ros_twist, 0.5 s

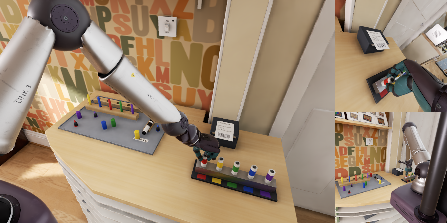R 512 -374 87, 3 -4 -100, 57 -82 5, 12, tips 15 33 124, 23 60 125, 6 60 125, -10 43 55, -22 42 50. Base. Camera 18 -400 643, 76 26 -59, 32 -95 0

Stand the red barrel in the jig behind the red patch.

twist: {linear: {x: 0.000, y: 0.000, z: 0.080}, angular: {x: 0.00, y: 0.00, z: 0.00}}
gripper: {position: 0.038}
thumb: {thumb_x: 0.000, thumb_y: -0.025, thumb_z: 0.000}
index: {index_x: 0.000, index_y: 0.031, index_z: 0.000}
middle: {middle_x: 0.000, middle_y: 0.027, middle_z: 0.000}
ring: {ring_x: 0.000, ring_y: -0.003, ring_z: 0.009}
little: {little_x: 0.001, little_y: -0.004, little_z: 0.010}
cmd_vel: {linear: {x: 0.000, y: 0.000}, angular: {z: 0.000}}
